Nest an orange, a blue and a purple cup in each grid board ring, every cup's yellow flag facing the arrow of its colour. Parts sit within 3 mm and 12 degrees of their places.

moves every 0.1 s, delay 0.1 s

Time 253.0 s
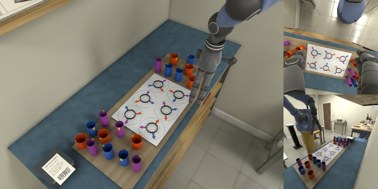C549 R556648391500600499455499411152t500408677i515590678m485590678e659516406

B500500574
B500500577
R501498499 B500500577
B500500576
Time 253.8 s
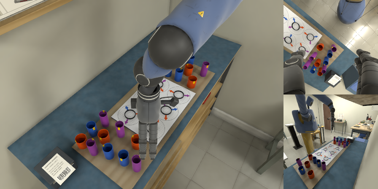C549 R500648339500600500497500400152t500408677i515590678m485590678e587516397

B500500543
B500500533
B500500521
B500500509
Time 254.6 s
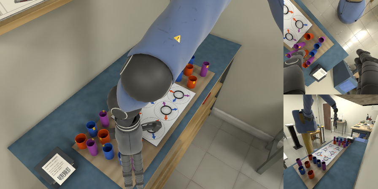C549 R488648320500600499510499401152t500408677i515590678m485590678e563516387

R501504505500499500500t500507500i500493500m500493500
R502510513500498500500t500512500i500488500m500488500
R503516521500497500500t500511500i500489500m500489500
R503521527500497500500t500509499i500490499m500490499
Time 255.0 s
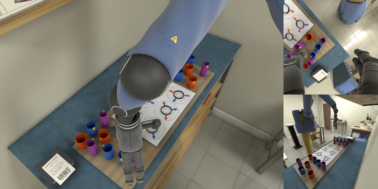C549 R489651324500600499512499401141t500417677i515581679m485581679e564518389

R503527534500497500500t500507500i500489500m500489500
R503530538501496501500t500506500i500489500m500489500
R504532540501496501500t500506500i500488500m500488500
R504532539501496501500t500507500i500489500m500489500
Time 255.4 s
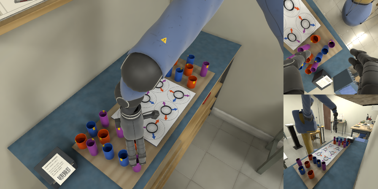C549 R490662338501600499517499401121t500426677i515569678m485569678e567527399

R504532539501497501500t500507500i500489500m500489500
R504530538501497500500t500508500i500488500m500488500
R503527533501496500500t500508500i500488500m500488500
R502522525501496501500t500509500i500488500m500488500
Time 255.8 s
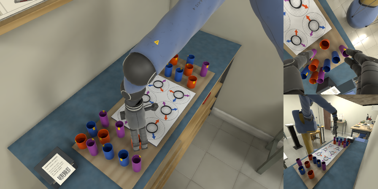C549 R492679357501600499523499403096t500435677i515554678m485554678e571538409

R503518516502497501500t500509500i500490500m500490500
R502512509502498501500t500510500i500495500m500495500
R501506503t500509500i500496500m500496500
Rt500511500
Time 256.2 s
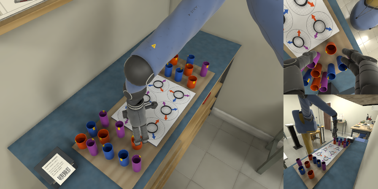C549 R492686364500600500527500404075t500446677i515544678m485544678e572544412

Rt500501500i500497500m500497500
R502498499500500500500t500509499i500491499m500491499
R501499499t500501500i500499500m500499500
R500505498t500510499i500495499m500495499
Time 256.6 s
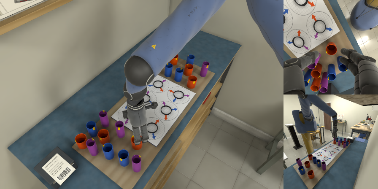C549 R492687364500600500527500404061t500455677i515538678m485538678e572544413

R499512498t500501500i500504500m500504500
R499519498
R500522498
R501523499t500499500
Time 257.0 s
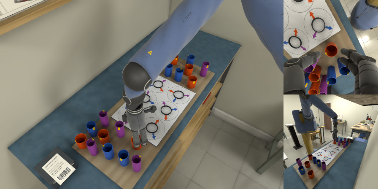C549 R491694363500600500527500404060t500457677i515540678m485540678e568547412

R502522499
R502517499
R501509499
R501503499
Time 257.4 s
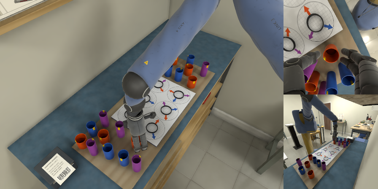C549 R492703363500600500527500404061t500457677i515541678m485541678e564552413

hold
hold
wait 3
R501498499
R501497498
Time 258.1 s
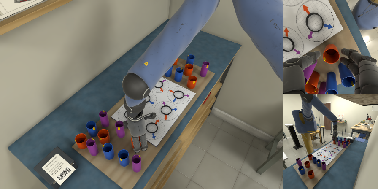C549 R492703363500600500527500404061t500457677i515541678m485541678e564552413

hold
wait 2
Rt500507500i500494500m500494500
Rt500512500i500488500m500488500
Rt500512500i500488500m500488500
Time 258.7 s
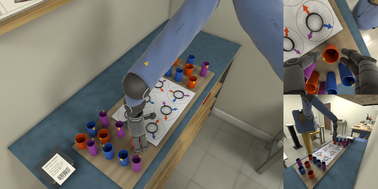C549 R492703363500600500527500404059t500458677i515540678m485540678e564552413

Rt500502500i500499500m500499500
Rt500504499i500498500m500498500
Rt500507498i500495499m500496499
R501497499t500508497i500493498m500494498
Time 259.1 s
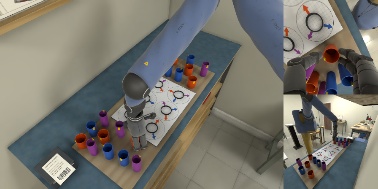C549 R492703363500600500527500404044t500466677i515533678m485533678e564552413

R501495499t500509498i500492498m500493498
R501492499
R501488499
R502486499
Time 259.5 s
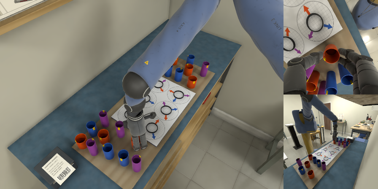C549 R491702363500600500527500404041t500468676i515532678m485531677e564551413

R502484499
R501482499
R501481499
R501481499
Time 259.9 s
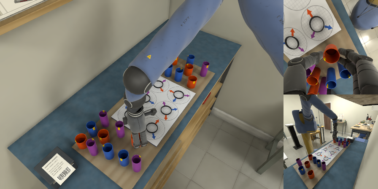C549 R492695363500600500527500404041t500468676i515532678m485531677e567548413

R501482499
R501482499500502500500
R501481499500507500500
R503482501500511500500
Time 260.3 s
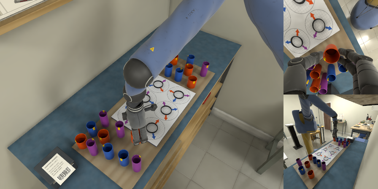C549 R492688363500600500526500403041t500468676i515532678m485531677e571545413

R506486505500515500500
R509491508500518500500
R511496511500519499500
R511501511500519499500
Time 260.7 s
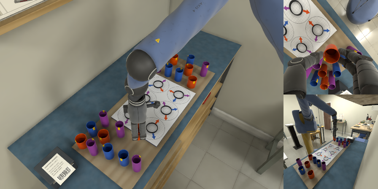C549 R494682365499600500504500400041t500468676i515532678m485531677e577545415

R511504511501519500500
R512505510501519500500
R512506510501519500500
R511506510501518500500e511512509
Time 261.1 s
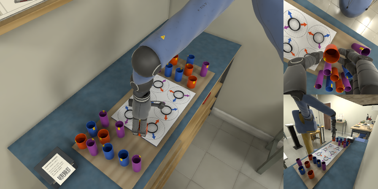C549 R498684370500600500475500403041t500468676i515532678m485531677e583551420

R511506510501518500500e510511508
R511506510502519501500e511511508
R511506510502519501500e510511508
R511507509503518501500e508510507
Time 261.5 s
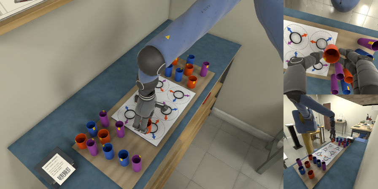C549 R503688375499600501449501414041t500468676i515532678m485531677e588555423

R511507509503518502500e509509506
R511507510503519502500e510509506
R511507510503519502500e509508506
R510508508502518502500e506507504
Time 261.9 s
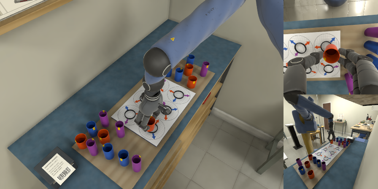C549 R508691380498600505426502432041t500468676i515532678m485531677e593558425

R508507505502518503500
R505506503502518503500
R504505502502515502500
R502503500502510501500
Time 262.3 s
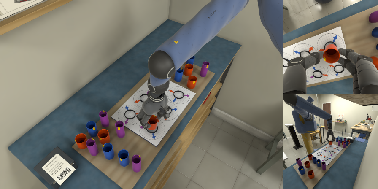C549 R511695383496600509410500456041t500468676i515532678m485531677e595561427

R501500499501505501500
hold
hold
R502502499500501500500
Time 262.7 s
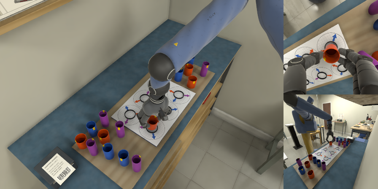C549 R511697383496599510406500465041t500468676i515532678m485531677e595562427

R503507499499502500500
R502506499
R501503498
R502501497
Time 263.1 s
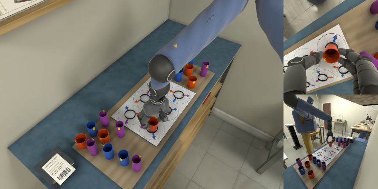C549 R511699383496600509406500466041t500468676i515532678m485531677e595564428

R502499496
R501499498497501499500
R500500502494501498500
R499502505493500498500
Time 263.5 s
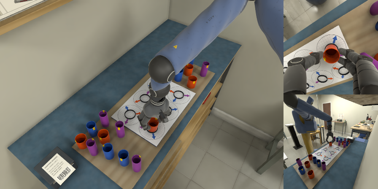C549 R512700382497600508406500467041t500468676i515532678m485531677e595565428

R499502505494500498500
R499500502496500499500
hold
R501498499
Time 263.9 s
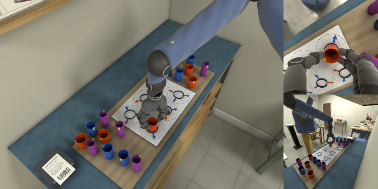C549 R511701384499600499406499467041t500468676i515532678m485531677e598566429

hold
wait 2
Rt500504499i500496499m500497500
Rt500499500i500499500m500499500
Rt500498500i500502500m500501500
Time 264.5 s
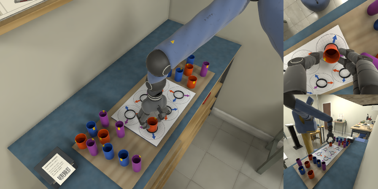C549 R511701384499600499406499467041t500468676i515532678m485531678e598566429

Rt500497500i500503500m500503500
Rt500497500i500504500m500504500
Rt500492500i500508500m500508500
Rm500507500
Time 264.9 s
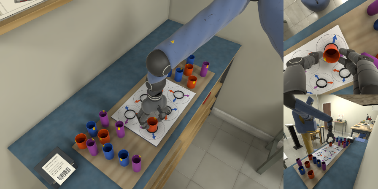C549 R511701384499600499406499467047t500464676i515535678m485534678e598566429

hold
Rm500503500
Rt500499500
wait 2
R502490499
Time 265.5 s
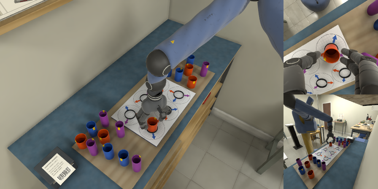C549 R511701384499600499406499467061t500458676i515541678m485541678e598566429

R501481499
R497471498
R492467496500500499500
R484475494e490506500
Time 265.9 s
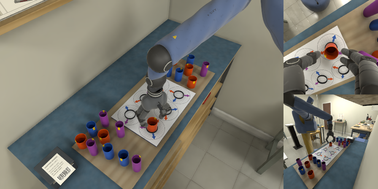C549 R510694384499600499406499467061t500458676i515541678m485541678e599561427

R477488492500501500500e482517502
R473493493500502500500
R473494493500502500500
R474496491500502500500e473492490
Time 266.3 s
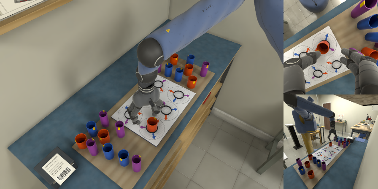C549 R501687382500600499405499468061t500457676i515541678m485541678e592563427

R474497491500502500500e470479483
R475497491500502501500e471477481
R471498491500502501500
R466498491500503501500
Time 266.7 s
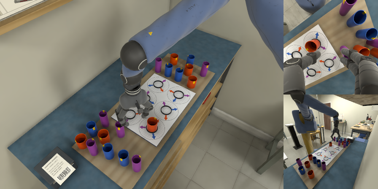C549 R489686379501600499404501471061t500457676i515541678m485541678e579554420

R461499490500504501500
R456498487499504501500
R452498485499504501500
R449498485500504501500
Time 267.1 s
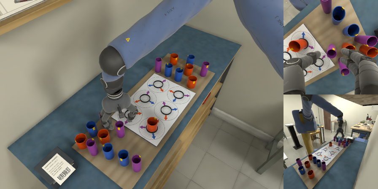C549 R471686375501600499403501476061t500457676i515541678m485541678e561549410

R449498485500504502500
R450498485500504502500
R451498486500504501500
R456498488500504501500
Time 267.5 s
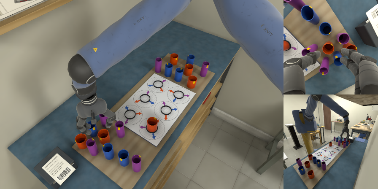C549 R448686370501600499402501482061t500457676i515541678m485541678e542547397

R465500490501504502500
R476502493501504502500
R486504496500503501500
R494503498500502501500
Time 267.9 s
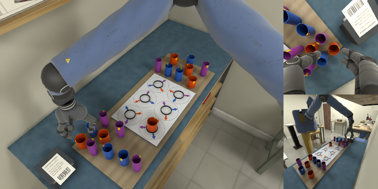C549 R431687366501600500401501488061t500457676i515541678m485541678e528549386

hold
hold
hold
hold
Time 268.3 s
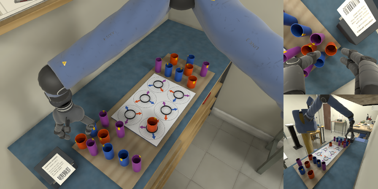C549 R429688366500600500401500490061t500457676i515541678m485541678e527550385

R501505500
R502512500
R502517500
R501518499
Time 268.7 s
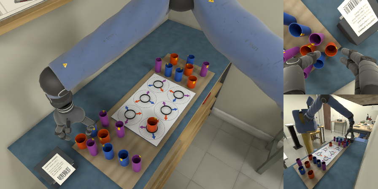C549 R430691366500600500401500490061t500457676i515541678m485541678e526552385

R501519499
R502518499
R502513499
R502508499
